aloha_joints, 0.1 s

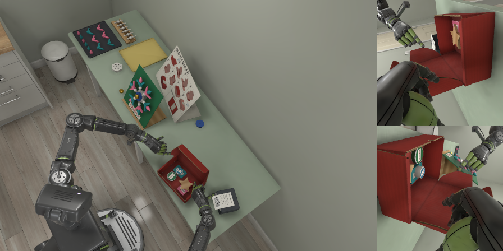R joints 99 48 -113 81 -14 32 32, 626 -158 994, 79 32 -53, -38 93 0, 71, tips 15 -12 123, 15 104 124, 6 44 75, -10 40 66, -21 39 59. L joints 84 59 -90 101 107 -22 -93, 588 167 997, 84 -15 -53, 17 98 0, 67, tips 15 12 123, 15 -98 125, 6 -43 74, -10 -40 66, -21 -39 60. Torso joints 399. Base. Camera 224 -346 2444, 34 34 -88, 82 -57 10
[1.470, 1.025, -1.573, 1.769, 1.872, -0.387, -1.626, 0.70, 0.015, 0.012, 0.123, 0.015, -0.098, 0.125, 0.006, -0.043, 0.074, -0.010, -0.040, 0.066, -0.021, -0.039, 0.060, 1.729, 0.839, -1.973, 1.419, -0.248, 0.565, 0.557, 0.74, 0.015, -0.012, 0.123, 0.015, 0.104, 0.124, 0.006, 0.044, 0.075, -0.010, 0.040, 0.066, -0.021, 0.039, 0.059, 0.399, 0.000, 0.000, 0.000]

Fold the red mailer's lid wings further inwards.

[1.473, 1.024, -1.576, 1.770, 1.867, -0.385, -1.619, 0.70, 0.015, 0.012, 0.123, 0.015, -0.097, 0.126, 0.006, -0.044, 0.074, -0.010, -0.040, 0.066, -0.021, -0.039, 0.059, 1.730, 0.839, -1.972, 1.416, -0.247, 0.568, 0.557, 0.75, 0.015, -0.012, 0.123, 0.015, 0.105, 0.124, 0.006, 0.043, 0.075, -0.010, 0.040, 0.066, -0.021, 0.039, 0.059, 0.399, 0.000, 0.000, 0.000]
